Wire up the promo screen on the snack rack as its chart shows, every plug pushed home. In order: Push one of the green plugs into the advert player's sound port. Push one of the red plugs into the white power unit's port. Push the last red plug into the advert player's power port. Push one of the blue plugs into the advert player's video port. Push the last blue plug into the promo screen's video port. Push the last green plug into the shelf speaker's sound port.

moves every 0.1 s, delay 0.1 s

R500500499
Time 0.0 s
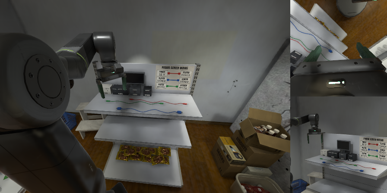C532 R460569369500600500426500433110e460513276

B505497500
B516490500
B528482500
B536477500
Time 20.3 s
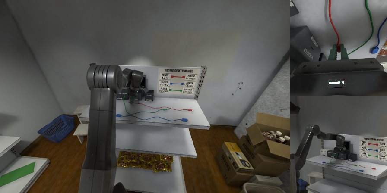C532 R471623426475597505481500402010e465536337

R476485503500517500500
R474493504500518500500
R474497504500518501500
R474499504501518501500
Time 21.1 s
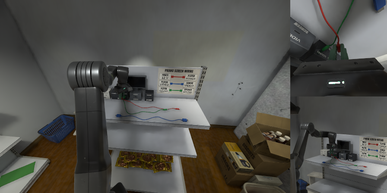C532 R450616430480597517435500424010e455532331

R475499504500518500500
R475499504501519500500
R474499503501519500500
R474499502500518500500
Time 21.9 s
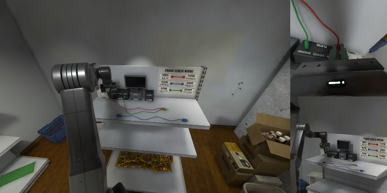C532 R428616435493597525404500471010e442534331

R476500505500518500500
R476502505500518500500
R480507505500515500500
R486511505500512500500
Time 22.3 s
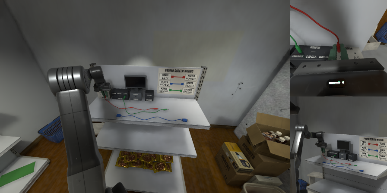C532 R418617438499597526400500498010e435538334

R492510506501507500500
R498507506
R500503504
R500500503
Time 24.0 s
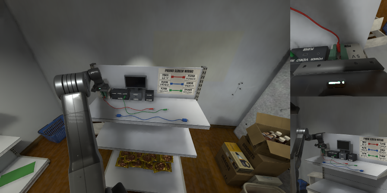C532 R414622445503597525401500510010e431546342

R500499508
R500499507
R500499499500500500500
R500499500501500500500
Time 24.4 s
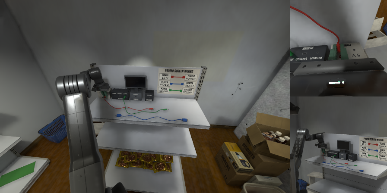C532 R414622447503597524401501510010e431548344

hold
hold
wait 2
R500499498502500501500
R500499497
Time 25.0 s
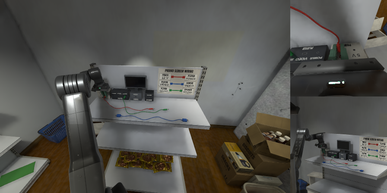C532 R414622446503597525401500510010e431547343

hold
hold
R500499497499500500514
R500499497499500500513
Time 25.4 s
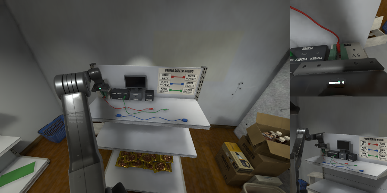C532 R414622446502596526401499510010e432546341

hold
hold
hold
R499499498
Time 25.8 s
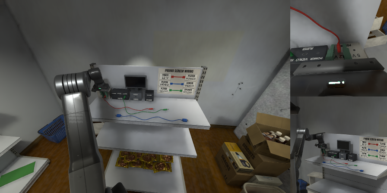C532 R414622445502597526401499510023e432546342

hold
hold
hold
R500496498
R500492498
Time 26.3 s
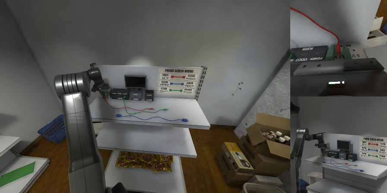C532 R414622445502597526401500510023e431546342

R503487498500501499500
R507485497500503499500
R517487493501507500500
R528491489501511500505
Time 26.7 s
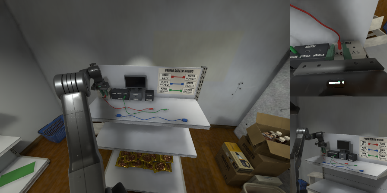C532 R415617445504597525401500512023e432545341

R538495486500515500500
R543497485500517500500
R543499484500518500500
R543500484500518500500
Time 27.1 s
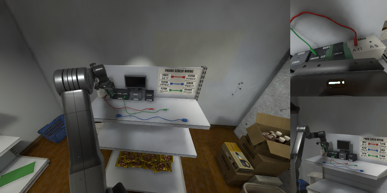C532 R430615440508597525405500532028e439539336

R544500484500518500500
R545499484500518500500
R545498485500518499500
R544498485500518499500
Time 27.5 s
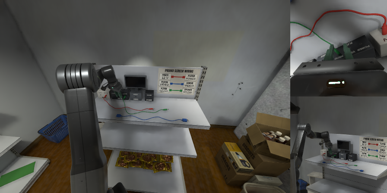C532 R450615434514597522418499557028e446534332

R544498484500518500500
R545499483500518500500
R545499483500519500500
R544499484500518500500
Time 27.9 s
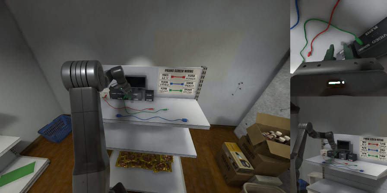C532 R469615427520597517436499577028e453531330

R543499483500518499500
R543499483500518499500
R543500482500518500500
R543501482500518500500
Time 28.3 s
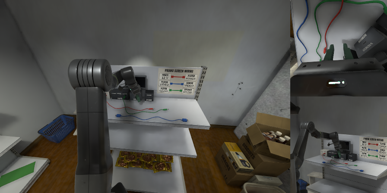C532 R488615421524596511460500592028e460530328

R542503483500517500500
R538504485500516500500
R528503489500512499500
R517502494500507499500
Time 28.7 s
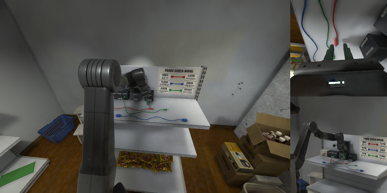C532 R506617414525597504485499599028e467530328

R507501497
R502500499500501500500
R500499499
hold
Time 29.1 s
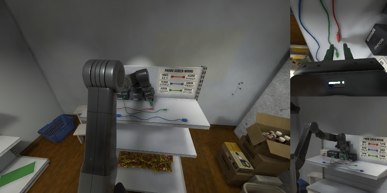C532 R511618413526597503492500600028e469530329

hold
R498502499
R497506499500501500500
R497512499500502500500
R497518499500502500500
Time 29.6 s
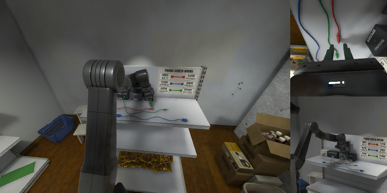C532 R511619413526597502493500600028e469531329

R497521499
R499519499
R500514498
R500509498
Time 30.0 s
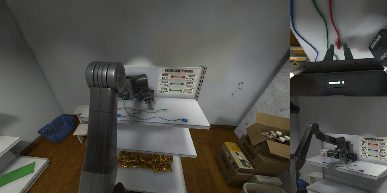C532 R510627413526597502494500600028e469533332

hold
hold
R500499499500500500472
hold
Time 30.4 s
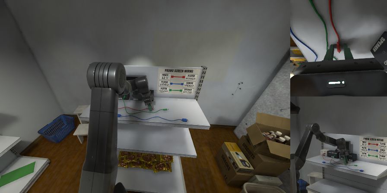C532 R510630413526597502494500600028e469533333

hold
hold
hold
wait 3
R499494499
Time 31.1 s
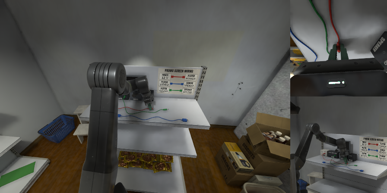C532 R510630413526597501494500600010e469533333

R499487499
R495478500501498500500
R489473502500494500500
R479473505500489500500
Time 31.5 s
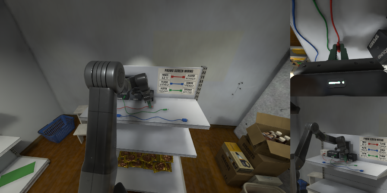C532 R508623413526597503492499600010e468532331

R470478508500485500500
R465487509500483500500
R464494510500482500500
R464498510500481500500
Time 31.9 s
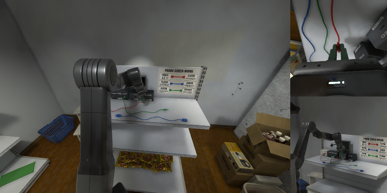C532 R495616417525597508469500595010e463529327

R463499510500481500500
R463500510500481500500
R463500509500482500500
R463500510500482501500
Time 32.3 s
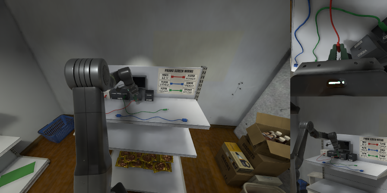C532 R480616422522596515443501582010e457529327

R463499510500481501500
R464499511501481500500
R464499510501481500500
R464500509500481500500
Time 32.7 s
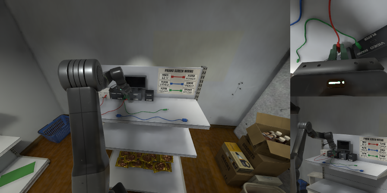C532 R463616427517596520423500563010e452530328

R463499509500481500500
R464499509500481501500
R464499509500482501500
R464500509500482500500
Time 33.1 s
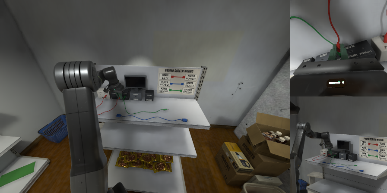C532 R448616432510597524408500539010e447532330

R465503509501482500500
R470507509501484501500
R477509509500487500500
R486510508500492500500
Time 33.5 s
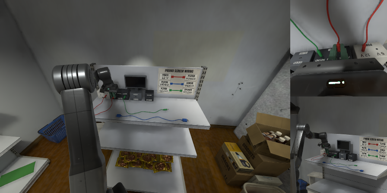C532 R434618437504596526401500514010e442535333

R495508507
R500504505
R501499503
R500498500500500500500
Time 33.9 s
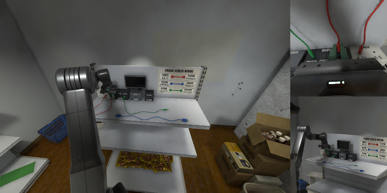C532 R431622440503596526400500510010e440538336

hold
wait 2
R501499500
R502499502
R502499504
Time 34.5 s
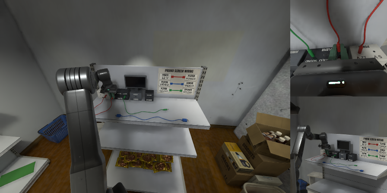C532 R431621440503597526400500509010e440539337

R501499504
R501499504
R500499504
R500499505
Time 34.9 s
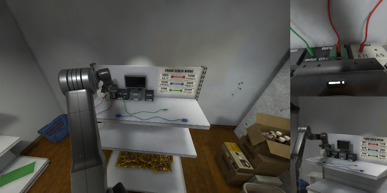C532 R432622443503597526400500510010e440540339

R500499506
R500499507
R501499507
R501499507
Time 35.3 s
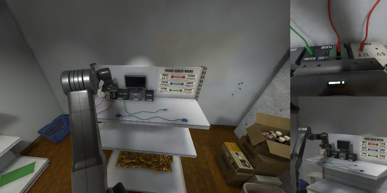C532 R432621445503597525400500510010e440542341

R501499507
R500500500501500500500
hold
hold
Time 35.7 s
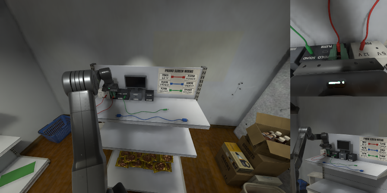C532 R432621445503597525400500510010e440542342

hold
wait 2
R500499499501500500500
R500499498
R500499497
